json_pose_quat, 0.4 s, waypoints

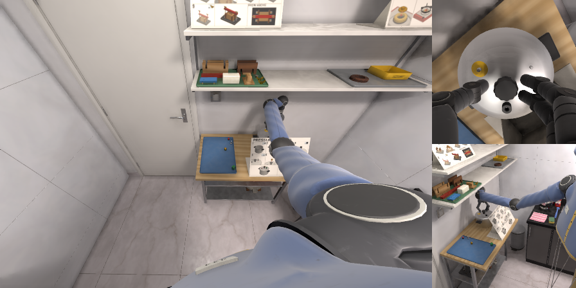R 772 -876 190, 1 0 -100, -91 -41 -1, 52, tips 0 -38 177, 15 37 178, -15 37 178. Base. Head -26 44. Camera 132 -46 951, 64 -31 -70, -44 -90 0
{"arm": {"position": [0.772, -0.876, 0.190], "rotation": [0.001, -0.839, 0.545, -0.004], "gripper": 0.052, "thumb": [0.000, -0.038, 0.177], "index": [0.015, 0.037, 0.178], "middle": [-0.015, 0.037, 0.178]}, "base": [0.000, 0.000, 0.000], "head": [-0.452, 0.769]}

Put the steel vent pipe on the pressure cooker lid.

{"arm": {"position": [0.778, -0.860, 0.221], "rotation": [0.003, -0.861, 0.508, -0.017], "gripper": 0.051, "middle": [-0.015, 0.036, 0.178]}, "head": [-0.450, 0.769]}
